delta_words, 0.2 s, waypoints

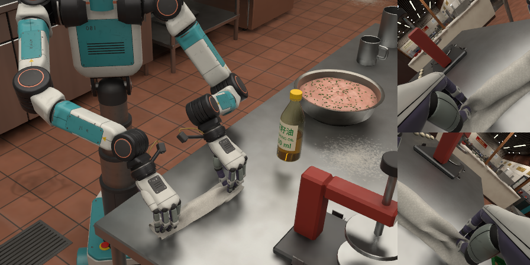R -69 893 948, 5 100 -5, 69 -8 -72, 0, tips 17 44 119, 21 59 122, 4 58 122, -12 54 119, -28 56 107. L 85 893 1092, 5 100 -5, -69 7 72, 0, tips 16 -44 119, 21 -59 122, 4 -56 122, -12 -52 120, -27 -55 107. Camera 914, 0 55 84, 100 -1 0

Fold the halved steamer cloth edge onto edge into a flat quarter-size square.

R left 3 down 7 away 3 tipaway 2 tipleft 3t501509495i499490497m500496498r500501500l500500500 L left 2 down 7 away 3 tipaway 2 tipleft 2t501491496i500509497m500503498l500500500
